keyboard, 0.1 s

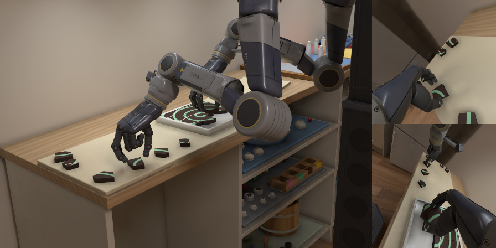R 51 448 1410, -1 100 0, -85 -1 -52, 41, tips 15 17 124, 24 72 125, 6 74 125, -10 43 56, -22 42 51. L -146 487 1148, -1 100 -1, 91 1 42, 42, tips 15 -18 124, 24 -75 125, 7 -75 125, -10 -40 66, -22 -39 59. Base. Camera 532, -1 34 94, 100 4 0

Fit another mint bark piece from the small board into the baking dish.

R> a4 f5 s7 q3 x15 L> x1
